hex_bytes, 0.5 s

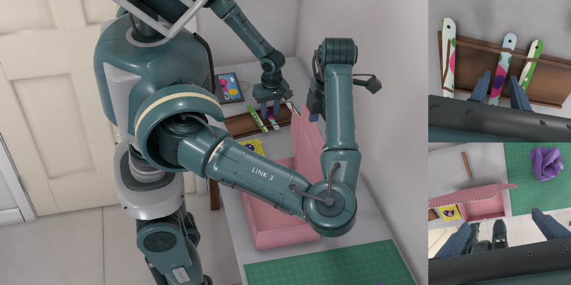R 217 754 801, 0 100 0, 23 0 -97, 110. L 153 1114 1294, 0 100 0, -95 0 -32, 33. Base. Camera 1141, -2 69 72, 100 3 0

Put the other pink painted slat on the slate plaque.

8008008008008008000008027FD833800800800BBD800800800
